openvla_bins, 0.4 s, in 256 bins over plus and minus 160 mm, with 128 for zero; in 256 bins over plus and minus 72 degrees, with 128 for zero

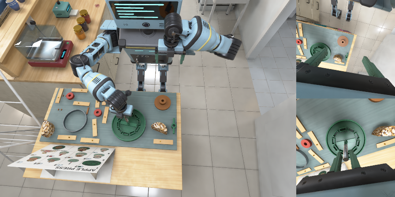R -132 99 935, 4 45 89, 98 17 -13, 25. L 105 -189 827, 4 45 89, 100 5 -7, 110. Base. Camera 1051, -4 -45 -89

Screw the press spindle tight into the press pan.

128 128 128 130 155 182 0 128 128 128 128 128 128 255 128 128 128
